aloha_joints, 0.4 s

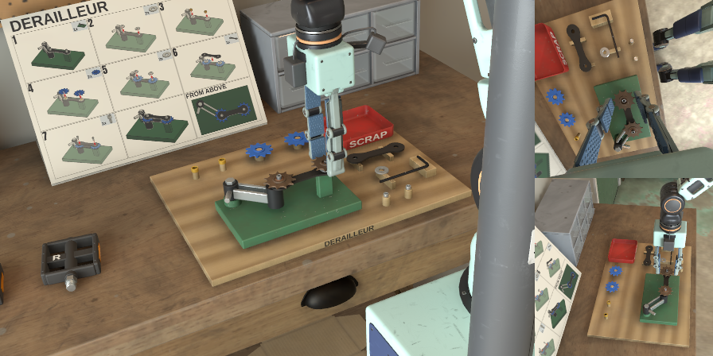R joints -5 17 0 118 0 46 95, 439 37 984, 0 0 -100, -100 0 0, 47. Torso joints 374. Base. Camera -425 452 1555, 79 -29 -53, -40 -91 -9
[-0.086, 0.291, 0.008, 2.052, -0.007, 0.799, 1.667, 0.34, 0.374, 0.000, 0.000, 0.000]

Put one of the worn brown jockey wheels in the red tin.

[-0.085, 0.275, 0.007, 2.040, -0.006, 0.826, 1.664, 0.29, 0.374, 0.000, 0.000, 0.000]
